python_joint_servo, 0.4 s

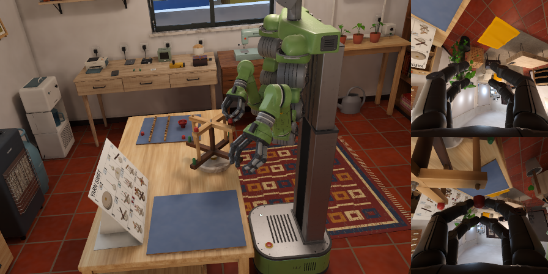R joints -46 -2 23 138 134 142 32, 342 148 300, 39 62 -67, -84 55 2, 17, tips 18 -16 146, 18 16 146, -18 7 143, -18 -7 143. L joints 67 -2 73 78 151 133 27, 354 662 385, 54 47 -70, -66 75 0, 37, tips 18 26 146, 18 -26 147, -18 -26 146, -18 26 146. Torso joints 745. Base. Camera 467 1594 1032, 0 -87 -50, -100 5 -7
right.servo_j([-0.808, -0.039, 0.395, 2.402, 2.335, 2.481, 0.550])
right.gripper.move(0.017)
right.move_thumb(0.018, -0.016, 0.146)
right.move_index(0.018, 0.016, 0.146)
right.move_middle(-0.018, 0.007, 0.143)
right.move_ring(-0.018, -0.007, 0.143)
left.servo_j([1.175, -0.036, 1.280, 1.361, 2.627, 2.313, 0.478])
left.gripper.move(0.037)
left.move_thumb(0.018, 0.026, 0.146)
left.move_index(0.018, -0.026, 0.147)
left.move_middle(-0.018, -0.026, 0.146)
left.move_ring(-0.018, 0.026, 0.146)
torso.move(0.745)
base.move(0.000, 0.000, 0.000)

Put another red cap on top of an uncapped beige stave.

right.servo_j([-0.807, -0.042, 0.370, 2.413, 2.363, 2.447, 0.574])
right.gripper.move(0.002)
right.move_thumb(0.018, -0.009, 0.143)
right.move_index(0.018, 0.006, 0.143)
right.move_middle(-0.018, 0.005, 0.143)
right.move_ring(-0.018, -0.005, 0.143)
